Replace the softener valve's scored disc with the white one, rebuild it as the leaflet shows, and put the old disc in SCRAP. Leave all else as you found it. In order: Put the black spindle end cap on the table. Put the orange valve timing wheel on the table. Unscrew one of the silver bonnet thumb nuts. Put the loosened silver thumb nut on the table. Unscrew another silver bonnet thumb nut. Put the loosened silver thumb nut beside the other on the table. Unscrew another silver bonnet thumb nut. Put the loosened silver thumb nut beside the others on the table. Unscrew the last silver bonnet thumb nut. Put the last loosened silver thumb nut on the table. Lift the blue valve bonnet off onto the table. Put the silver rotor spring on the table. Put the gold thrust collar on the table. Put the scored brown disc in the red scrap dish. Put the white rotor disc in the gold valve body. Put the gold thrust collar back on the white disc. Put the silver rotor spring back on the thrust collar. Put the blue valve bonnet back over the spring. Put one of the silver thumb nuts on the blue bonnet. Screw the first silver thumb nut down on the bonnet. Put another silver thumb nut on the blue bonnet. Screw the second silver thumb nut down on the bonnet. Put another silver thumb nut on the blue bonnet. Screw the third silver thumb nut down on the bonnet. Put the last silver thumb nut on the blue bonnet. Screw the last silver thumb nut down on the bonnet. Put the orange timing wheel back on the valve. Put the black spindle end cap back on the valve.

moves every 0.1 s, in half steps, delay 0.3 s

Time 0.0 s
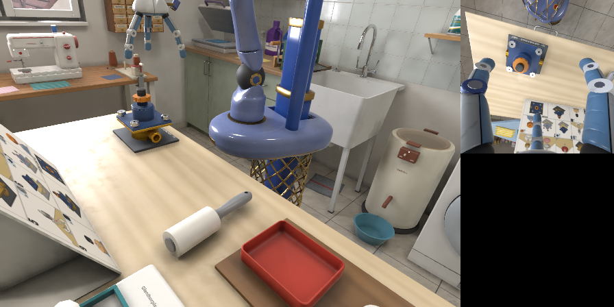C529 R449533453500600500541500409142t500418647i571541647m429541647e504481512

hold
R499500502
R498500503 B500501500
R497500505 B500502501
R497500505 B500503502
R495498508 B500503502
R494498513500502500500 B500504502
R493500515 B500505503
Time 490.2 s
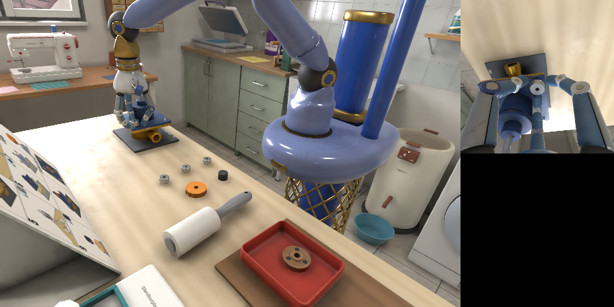C529 R434581442501600500400501499035t500474647i522513647m479513646e508484440

R500500500500458500500
R500500500500488500500
hold
hold
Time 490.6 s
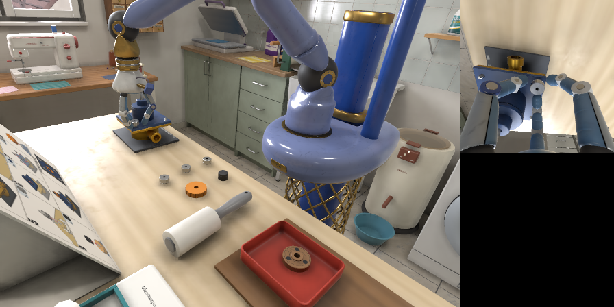C529 R434581442501600500408501460036t500474647i523513647m478513646e508484442

R504500490
R510500480
R511500476
R508498479
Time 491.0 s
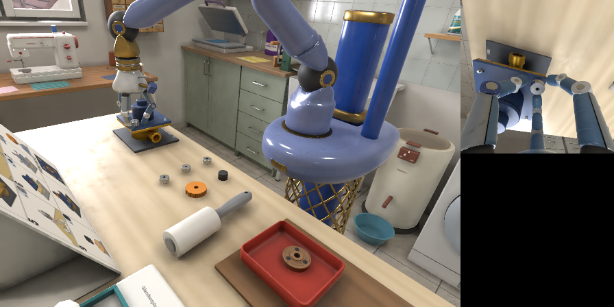C529 R434581442501600500409501459036t500474647i523513647m478513646e508484442

R506500490
R504500500m506498499
R504500509m507497499
R502500511m508496499
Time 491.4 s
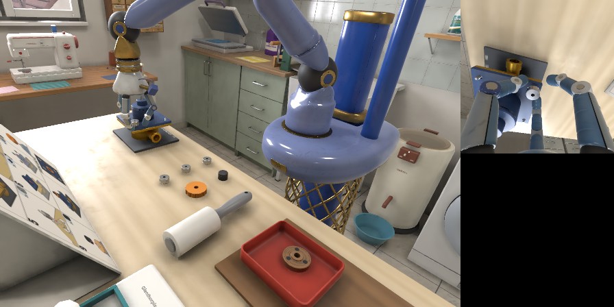C529 R436581438501600500409501459040t500474647i523513647m472515648e509483441

R505500510m507495498
R510500511m506494498
R512500510
R514500509m505492498
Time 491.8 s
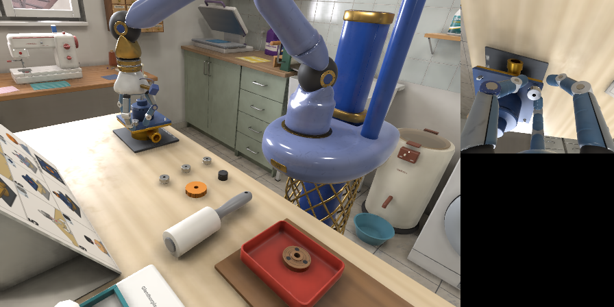C529 R436581439501600500409501459038t500474647i523513647m477517648e509482442

R516500505m506491497
R514500504m507489496
R506500509m508488496
R496500514m509488495
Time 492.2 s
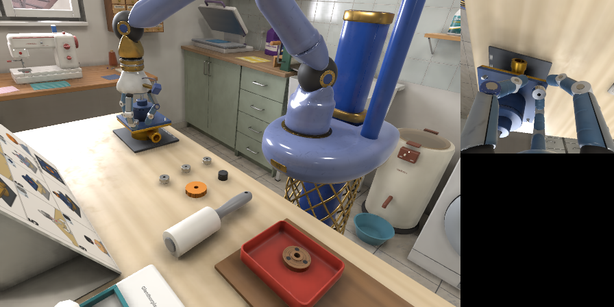C529 R438581441500600500409500459040t500474647i523513647m475519648e511481442

R488500519m509492496
R487500520
R488500511m497504502
R490500501i498500499m495507503
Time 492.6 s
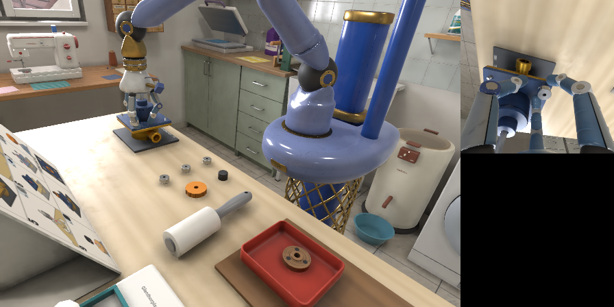C529 R438581444501600500409501459032t500474647i523513647m482506644e510481444

R488502500i496501499m494507503
R488500500i495501499
R489500502i494502499
R488500504i493502498
